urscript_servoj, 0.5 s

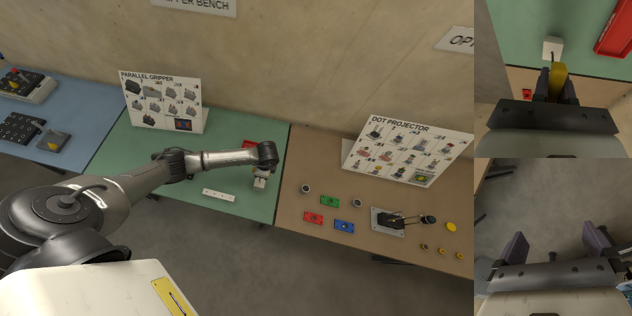R joints -32 103 8 120 87 -63 35, 368 -456 409, 0 0 -100, 0 -100 0, 94. L joints 29 25 -47 84 -143 89 -22, 493 183 171, 0 0 -100, 87 49 0, 17. Torso joints 673. Base. Head 45 64. Camera 204 43 941, 31 31 -90, 71 -71 0
servoj([-0.5573, 1.8056, 0.1325, 2.0984, 1.5268, -1.0958, 0.6193]) # right
rq_move(0) # right
servoj([0.4986, 0.4297, -0.8149, 1.4733, -2.4958, 1.5566, -0.3900]) # left
rq_move(208) # left
set_torso([0.673])
set_base([0.000, 0.000, 0.0000])
set_head([0.7840, 1.1187])

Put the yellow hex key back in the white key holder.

servoj([-0.5560, 1.8041, 0.1319, 2.0982, 1.5271, -1.0960, 0.6181]) # right
servoj([0.4985, 0.4157, -0.8207, 1.4517, -2.5069, 1.5393, -0.3795]) # left
rq_move(234) # left
